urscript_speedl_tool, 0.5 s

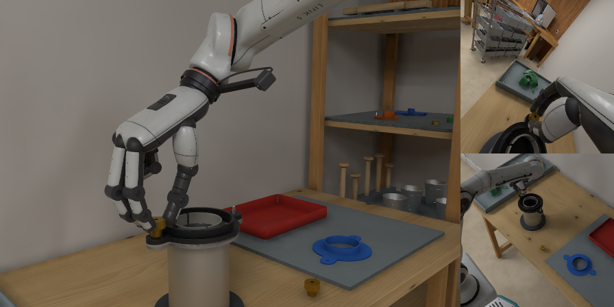R -108 215 655, -4 100 -1, -82 -4 -57, 17, tips 22 47 176, 34 85 177, 9 86 177, -14 61 79, -31 59 72. Base. Camera 404, 0 18 98, 100 0 0

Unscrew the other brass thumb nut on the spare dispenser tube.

speedl(in_tool([-0.001, 0.000, 0.001, -0.01, 0.06, -1.46]), a=5)
rq_move(250)
set_thumb([-0.001, -0.007, 0.003])
set_index([0.000, 0.003, 0.001])
set_middle([0.000, 0.003, 0.001])
set_ring([0.000, 0.000, 0.000])
set_little([0.000, 0.000, 0.000])
set_base([0.000, 0.000, 0.000])
